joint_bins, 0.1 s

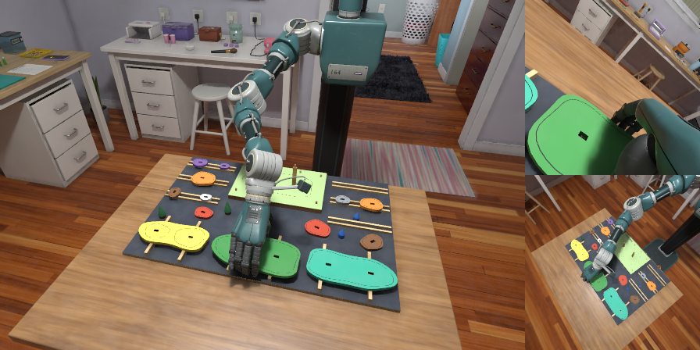R joints 68 22 -66 50 42 -52 35, 781 -152 30, 7 -1 -100, 100 -4 7, 96, tips 18 -25 117, 21 88 125, 4 87 125, -13 87 122, -28 110 98. Torso joints 606. Camera 1282 -30 667, -78 -17 -60, -21 98 0

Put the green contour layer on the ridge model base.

129 129 128 129 128 127 128 221 128 128 128 128 128 128 128 128 128 128 128 128 128 128 128 128
